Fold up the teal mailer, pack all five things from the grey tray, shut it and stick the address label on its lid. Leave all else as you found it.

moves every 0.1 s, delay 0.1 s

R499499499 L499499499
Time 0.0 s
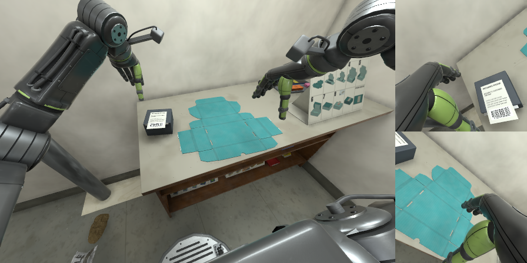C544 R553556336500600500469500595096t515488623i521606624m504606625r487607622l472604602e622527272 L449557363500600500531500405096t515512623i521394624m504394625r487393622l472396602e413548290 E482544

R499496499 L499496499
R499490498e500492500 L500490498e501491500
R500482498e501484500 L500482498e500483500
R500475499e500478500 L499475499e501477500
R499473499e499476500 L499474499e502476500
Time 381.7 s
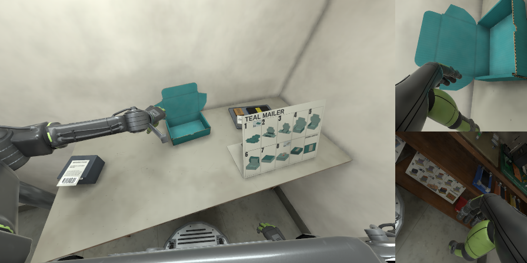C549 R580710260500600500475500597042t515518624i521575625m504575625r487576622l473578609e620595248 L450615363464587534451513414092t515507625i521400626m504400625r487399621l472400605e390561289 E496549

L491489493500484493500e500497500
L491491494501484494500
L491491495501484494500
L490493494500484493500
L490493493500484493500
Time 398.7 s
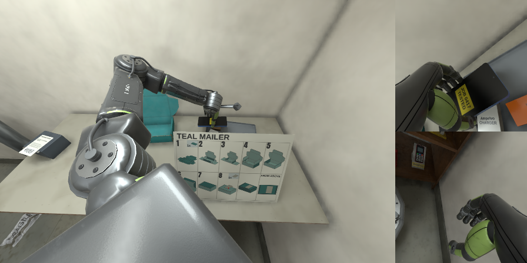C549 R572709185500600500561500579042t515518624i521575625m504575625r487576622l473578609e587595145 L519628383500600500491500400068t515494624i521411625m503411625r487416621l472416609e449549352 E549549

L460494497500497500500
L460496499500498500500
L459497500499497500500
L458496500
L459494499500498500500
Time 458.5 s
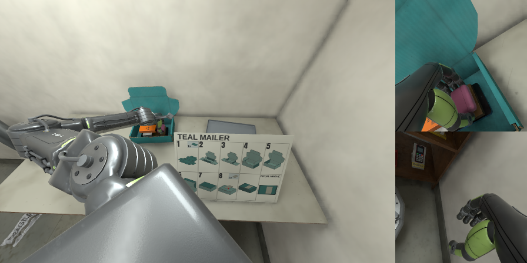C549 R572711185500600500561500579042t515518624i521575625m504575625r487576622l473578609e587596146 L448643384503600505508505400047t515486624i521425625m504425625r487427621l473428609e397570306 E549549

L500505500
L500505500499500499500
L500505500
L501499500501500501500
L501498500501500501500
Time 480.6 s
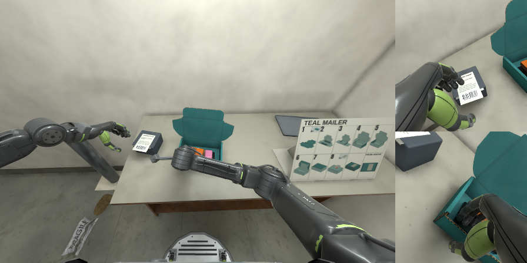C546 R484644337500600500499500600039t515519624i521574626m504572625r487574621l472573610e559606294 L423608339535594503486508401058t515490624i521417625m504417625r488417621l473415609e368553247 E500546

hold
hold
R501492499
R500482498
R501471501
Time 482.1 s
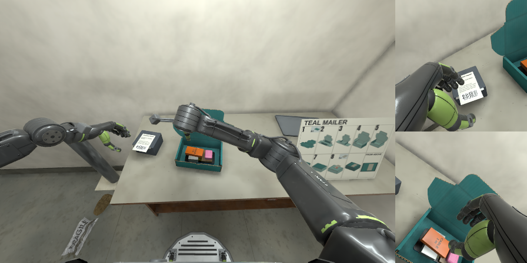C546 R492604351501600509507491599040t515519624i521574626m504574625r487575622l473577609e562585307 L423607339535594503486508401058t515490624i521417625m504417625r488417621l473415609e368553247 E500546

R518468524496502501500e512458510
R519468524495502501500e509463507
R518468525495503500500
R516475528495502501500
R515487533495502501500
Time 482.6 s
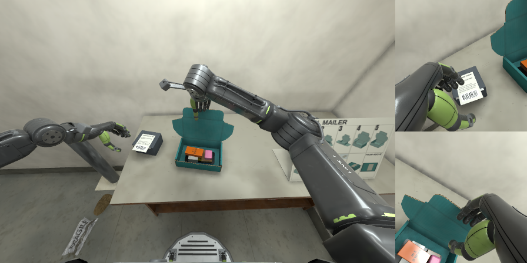C546 R501588365500600501512499599040t515519624i521574626m504574625r487575622l473577609e566565312 L423608339535594503486508401058t515490624i521417625m504417625r488417621l473415609e367553247 E500546

R512504529496502501500
R507521518498501500500
R504525508
R502517502500500500500
R501509499
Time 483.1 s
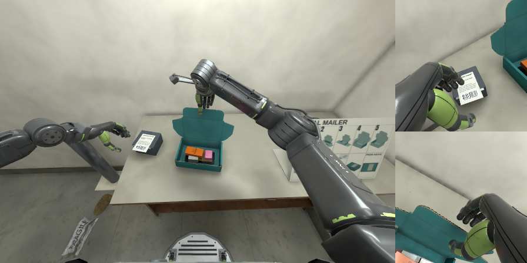C546 R505594376500600495513505599040t515519624i521574626m504574625r487575622l473577609e564565312 L423608339535594503486508401058t515490624i521417625m504417625r488417621l473415609e368553247 E500546

R500508498
R500507499
R501503499
hold
hold
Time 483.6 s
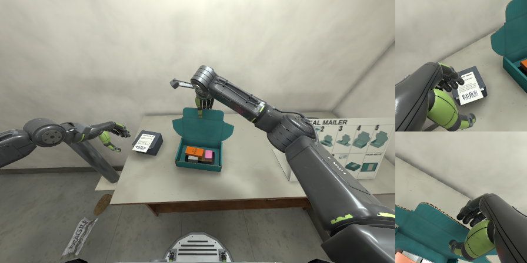C546 R505597376500600495513505599040t515519624i521574626m504574625r487575622l473577609e564567312 L423608339535594503486508401058t515490624i521417625m504417625r488417621l473415609e368553247 E500546

Rt500505500i500494500m500495500r500495500l500495500
hold
Rt499505500i500494500m500495500r500495500l500495500
Rt499504500i500494500m500495500r500495500l500495500
Rt500504500i500494500m500495500r500495500l500495500
Rt500504500i500494500m500495500r500495500l500495500
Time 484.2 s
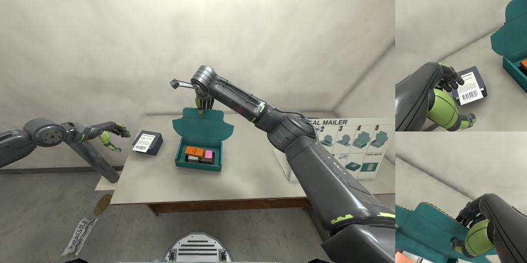C546 R505597376500600495513505599027t515525624i521567626m504568625r487569622l473570609e564567312 L423608339535594503486508401058t515490624i521417625m504417625r488417621l473415609e368553247 E500546

Rt500504500i500493500m500495500r500495500l500495500
Rt500504500i500493500m500495500r500495500l500495500
Rt500504500i500493500m500495500r500495500l500495500
Rt500504500i500493499m500495500r500495500l500495500
Rt500504500i500494499m500495500r500495500l500495500
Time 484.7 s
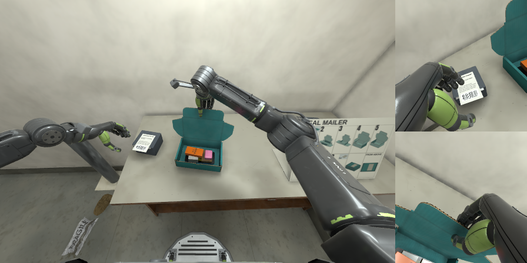C546 R505597376500600495514505599012t515531624i521556626m504560626r487560622l472562609e564567312 L423608339535594503486508401058t515490624i521417625m504417625r488417621l473415609e368553247 E500546

Rt500504500m500494500r500495500l500495500
Rt500505500m500494500r500495500l500495500
Rt500505500i501500500r500495500l500496500
Rt500506498i500496499m500499499r500493500l500493500
Rt501515494i499490496m500497497
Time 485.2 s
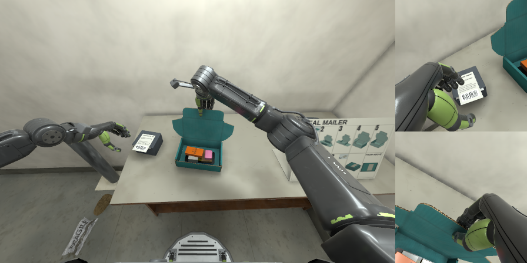C546 R505597376500600495514505599001t515536625i521552626m504552626r487553622l472554609e564567312 L423608339535594503486508401058t515490624i521417625m504417625r488417621l473415609e368553247 E500546

Rt503525489i498485493m500494496r501495498
Rt503527488i499485493r502494497
Rt503527488m501494498l501498499
Rt504527488r501495498
Ri502485494r501496498
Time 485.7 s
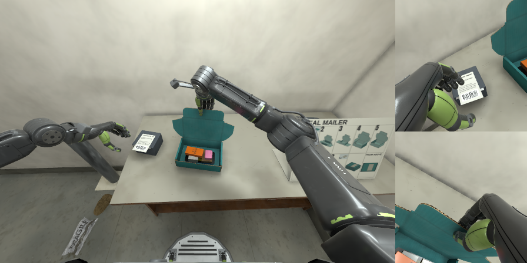C546 R505597376500600495513505599000t514537624i517549625m504550624r487550622l472550609e564567312 L423608339535594503486508401058t515490624i521417625m504417625r488417621l473415609e368553247 E500546

hold
hold
Ri496487493m500496497l500499500
hold
hold
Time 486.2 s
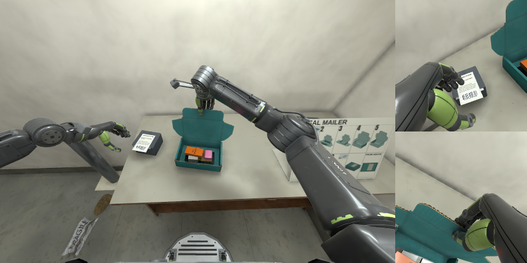C546 R505597376500600495513505599000t517536624i525548625m505549624r488549622l473549609e564567312 L423608339535594503486508401058t515490624i521417625m504417625r488417621l473415609e367553247 E500546

hold
R500498497503500500500
R500498496507500499500e506500499
R500499495511501499500i493486493m500497499l501499499
R501499493513501499500
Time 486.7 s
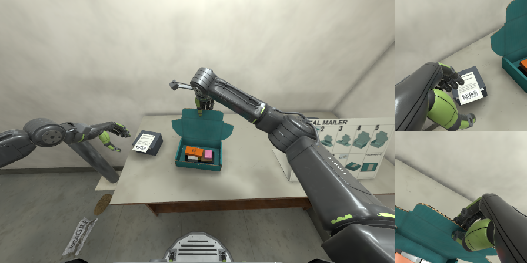C546 R505597375501600499513501599000t517536624i526548625m505550624r488549622l473549609e566567312 L423608339535594503486508401058t515490624i521417625m504417625r488417621l473415609e367553247 E500546

R501500493515500498500
R501502494516500498500
R500503493516501498500
R500505493516501498500i499485493r501495497l503497499
R501506494515501498500
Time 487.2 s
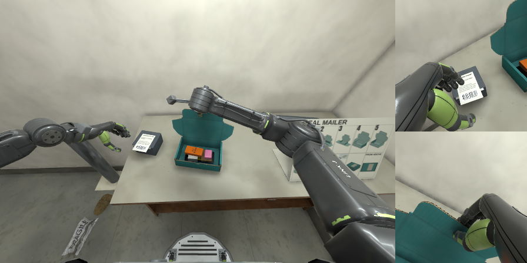C546 R504597374504596527513473595000t515537624i521550625m504550625r488550622l472551610e571572310 L423608339535594503486508401058t515490624i521417625m504417625r488417621l473415609e367553247 E500546

R501508494515501498500
R501510495515501498500e502509497
R501511495514501498500
R501512496512501498500
R501513497510501499500
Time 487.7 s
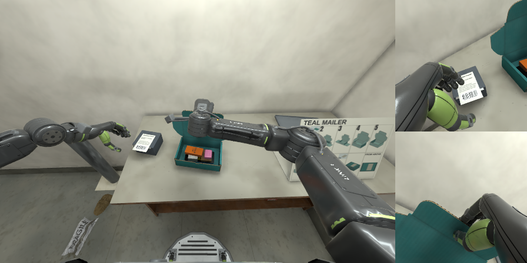C546 R504598372507584553510446584000t515538624i519550625m504551625r488551622l472553610e574576309 L423608340535594503486508401058t515490624i521417625m504417625r488417621l473415609e368553248 E500546

R502513498507501500500 L501499500
R502512499504502500500
R502511500502502499500i500484493m500493496r500496498l501496498
hold
hold
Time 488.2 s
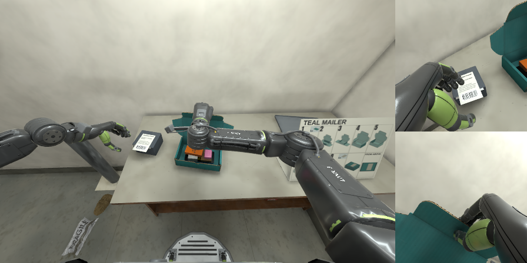C546 R504599372509576564510435575000t515539623i520551625m504551625r487551622l472553610e574578308 L423608340535594503486508401058t515490624i521417625m504417625r488417621l473415609e368553248 E500546

hold
hold
hold
R501510500503501500500i496483492r501495498l501497499
R501512499507501499500
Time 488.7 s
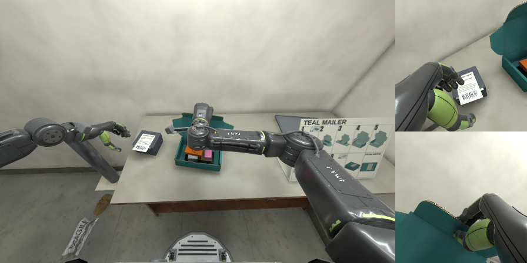C546 R504599372509576565510435575000t515539623i523551626m504551625r487551622l472552610e573578308 L423608340535594503486508401058t515490624i521417625m504417625r488417621l473415609e367553248 E500546

R502514497511501499500
R502516497514501498500e496511497
R502517497515501498500
R502517498515501498500
R502516498515501498500
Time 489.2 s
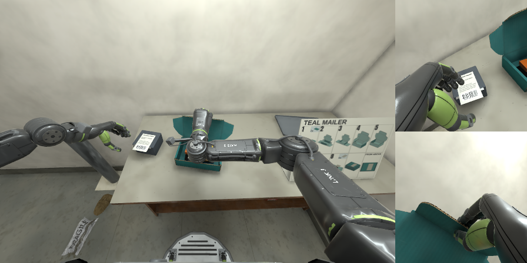C546 R504601371511558580507419558000t514540623i520552626m503552625r487552622l472551609e573582307 L423607340535594503486508401058t515490624i521417625m504417625r488417621l473415609e368553248 E500546

R502515498514501498500
R502515498513500499500
R503514498512500499500
R503514498511501498500
R503513498511501498500e492517492
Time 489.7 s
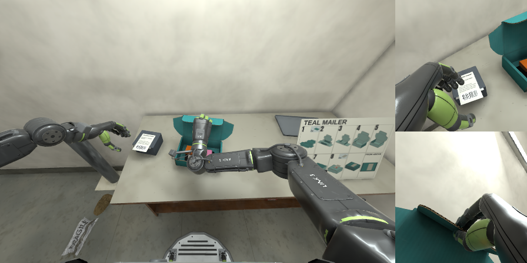C546 R504605370512534593505406533000t515539623i520552626m503552625r487551622l473550609e569589305 L423607340535594503486508401058t515490624i521417625m504417625r488417621l473415609e368553248 E500546

R503513499508500499500
R503512500504500499500e495515492
R502511500502501500500
R502510500500501500500e496511493
hold
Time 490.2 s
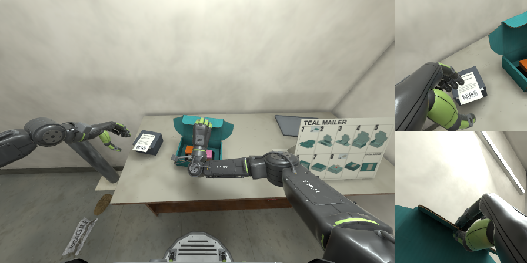C546 R503608370513518598502402518000t515539623i520552626m503553625r487552622l473550609e566595302 L423607340535594503486508401058t515490624i521417625m504417625r488417621l473415609e368553248 E500546

hold
hold
R502507496 L507500505500504499500t500498500i500501500m500501500r500505500l500505500
R502505493 L513501510501508499500t500492500i500504500m500502500
R502503492 L519501516502511498500t500498500i500501500m500501500e505494524
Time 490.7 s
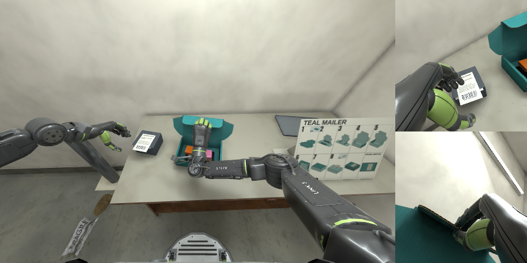C546 R503608370513517598502401517000t515539623i520552626m503553625r487552622l473550609e566596301 L424608341536593502484508402057t515489624i521417625m504417625r488418621l473416609e368553250 E500546

R502502492e502507495 L523501519503513498500t500492500i500504500m500503500
R501501492t503524489i499481491m501491496r502494497 L526500520503513498500t500499500m500504500
R501499492e501508494 L527502518502513498500t500494500i500504500m500502500
R501499491499501500500 L526502518503514497500t500502500i500501500m500502500
R500499492t502525489i497481491r501496498 L525502518503514497500
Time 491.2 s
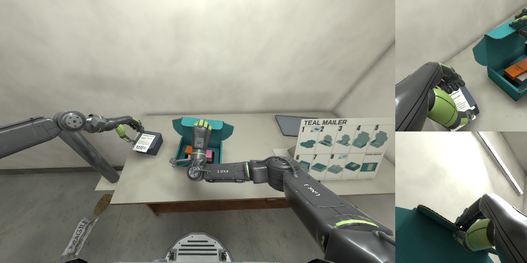C546 R503606365513518597502402518000t515539624i522551626m503552625r488551622l473550609e568599299 L436609350539592497462513409045t515482624i521422625m504421626r488422621l473420609e372551265 E500546

R500499495 L525504519503514498500
L525505519503514498500t500501500
L524505519503514498500
Rt503526488i499483492r500497499 L522504520503513498500
L519504521502510499500
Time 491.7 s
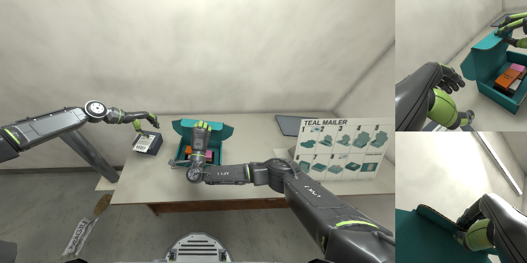C546 R502605363514518597502402518000t515538624i520551625m503551625r488551621l473550609e568599298 L449612360541591490440519423047t515484624i521423625m504422626r488422621l473420609e382558281 E500546

L515505523501506500500
Ri497481491r501496498 L512505526500503501500e528506527
L511506528499502502500
R501502499 L515504526498501502500
L520505521498501503500
